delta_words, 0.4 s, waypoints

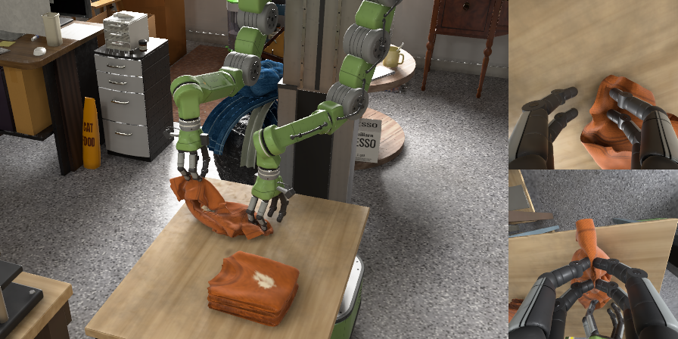R -164 908 1514, 6 99 -12, 41 9 91, 0, tips 19 -8 144, 18 7 143, -18 9 144, -18 -6 143. L 46 1008 1442, 0 100 -1, -69 -1 -73, 46, tips 18 31 146, 18 -31 147, -18 -31 147, -18 30 146. Base. Camera 1024, 0 50 86, 100 -1 0

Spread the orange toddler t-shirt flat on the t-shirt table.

R right 0t500521489i500471482m500470482r500529481 L right 2 down 6 away 1 tipaway 0 close 16t500492499i500514497m500514497r500488498 B500500500
